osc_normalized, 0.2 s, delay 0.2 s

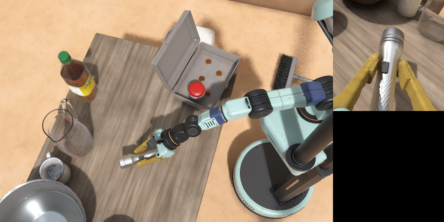R 193 586 961, 12 83 -54, 98 -20 -9, 28. Camera -164 570 2081, 38 -11 -92, -45 -89 -8

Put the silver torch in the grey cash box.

[0.136, -0.110, 0.009, -0.091, -0.024, 0.023, 1.00]
